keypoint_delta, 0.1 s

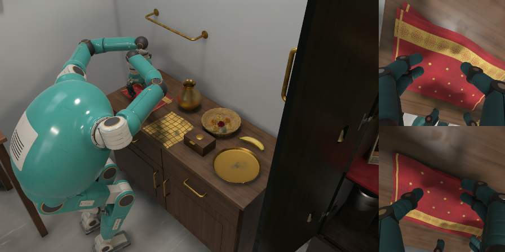R -278 1148 1534, 3 100 -1, -92 3 38, 58, tips 0 -38 146, 12 37 147, -12 37 146. L -252 1147 1672, 3 100 -1, 92 -3 -39, 58, tips 0 38 145, 12 -37 146, -12 -36 146. Base. Camera 1213, 0 67 74, 100 1 0

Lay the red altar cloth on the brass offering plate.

R496504509497501489498499513t500500500i500500500m500500500 L516504496497500490498499512t500500500i500500500m500500500
